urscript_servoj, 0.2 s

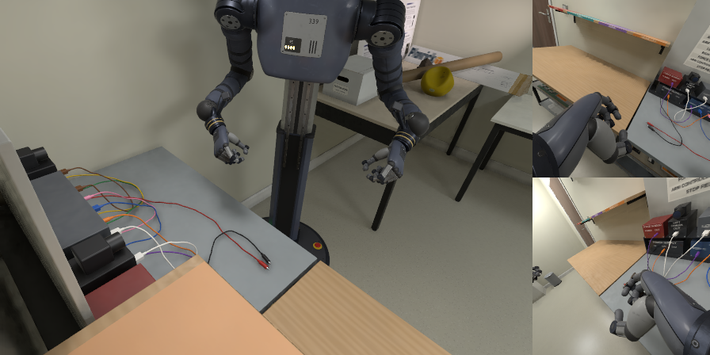R joints -42 4 11 125 73 -54 -8, 281 -121 223, 3 85 -53, 100 -4 0, 15, tips 17 25 106, 18 68 107, 6 44 74, -10 40 66, -21 39 59. L joints -39 18 23 130 69 -51 13, 335 241 268, 19 -74 -64, -97 -25 0, 11, tips 18 -29 107, 17 -65 108, 6 -43 74, -10 -40 66, -21 -39 59. Torso joints 881. Base. Camera 1127 88 786, -80 -13 -59, -20 98 6
servoj([-0.7260, 0.0682, 0.1889, 2.1888, 1.2681, -0.9468, -0.1466]) # right
rq_move(214) # right
set_thumb([0.017, 0.025, 0.106]) # right
set_index([0.018, 0.068, 0.107]) # right
set_middle([0.006, 0.044, 0.074]) # right
set_ring([-0.010, 0.040, 0.066]) # right
set_little([-0.021, 0.039, 0.059]) # right
servoj([-0.6850, 0.3054, 0.4030, 2.2749, 1.2026, -0.8832, 0.2317]) # left
rq_move(227) # left
set_thumb([0.018, -0.029, 0.107]) # left
set_index([0.017, -0.065, 0.108]) # left
set_middle([0.006, -0.043, 0.074]) # left
set_ring([-0.010, -0.040, 0.066]) # left
set_little([-0.021, -0.039, 0.059]) # left
set_torso([0.881])
set_base([0.000, 0.000, 0.0000])

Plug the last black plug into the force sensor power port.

rq_move(216) # right
set_thumb([0.018, 0.025, 0.107]) # right
set_middle([0.006, 0.043, 0.073]) # right
set_little([-0.022, 0.039, 0.059]) # right
servoj([-0.6825, 0.3047, 0.4001, 2.2753, 1.1976, -0.8839, 0.2348]) # left
rq_move(226) # left
set_index([0.017, -0.066, 0.108]) # left
set_middle([0.006, -0.044, 0.074]) # left
set_ring([-0.010, -0.041, 0.066]) # left
set_base([0.000, 0.000, 0.0485])
